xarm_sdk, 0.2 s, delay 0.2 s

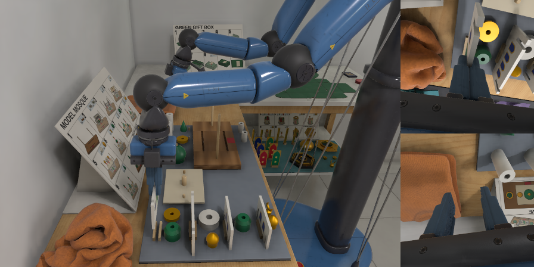R 624 -155 128, 33 6 -94, -17 98 0, 40. L 630 388 126, 2 14 -99, -100 -1 -2, 5. Base. Camera 556 904 574, -4 -86 -51, -100 4 2
right.set_servo_cartesian([624.0, -154.7, 128.2, 180.0, 19.9, -170.1])
right.set_gripper_position(359)
left.set_servo_cartesian([630.4, 388.2, 126.1, -178.9, 7.8, -89.5])
left.set_gripper_position(43)
base.move(0.0, 0.0, 0.0)

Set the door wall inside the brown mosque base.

right.set_servo_cartesian([623.9, -155.3, 128.3, 179.9, 19.9, -170.1])
left.set_servo_cartesian([635.4, 288.9, 157.1, -177.0, 6.8, -89.3])
left.set_gripper_position(1)
base.move(0.0, 0.1, 0.0)
